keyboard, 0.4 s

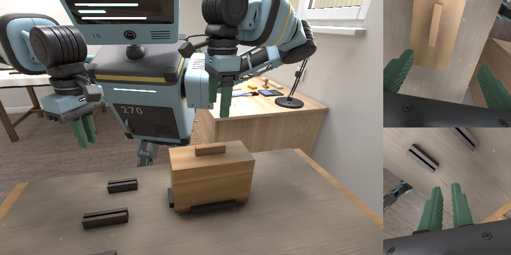R -248 251 404, 0 100 0, -42 0 -91, 13. L 65 187 466, 0 100 0, -19 0 98, 86. Base. Camera 473, 0 48 88, 100 0 0

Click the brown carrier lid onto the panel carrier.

L> d3 r9 w6
